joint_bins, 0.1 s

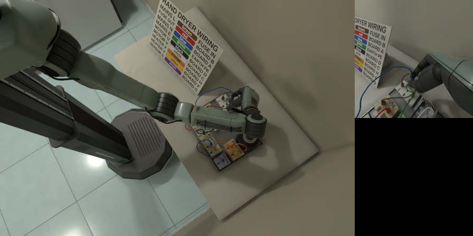R joints 41 41 62 48 -109 -48, 600 -246 1032, -24 43 -87, 87 50 1, 0, tips 20 45 148, 23 69 150, 8 54 76, -13 52 67. Torso joints 750. Base. Camera 280 -512 2045, 5 28 -96, 90 -43 -8

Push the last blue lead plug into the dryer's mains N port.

127 131 112 125 132 117 1 128 128 128 128 128 128 128 128 128 128 128 128 128 128 128 128
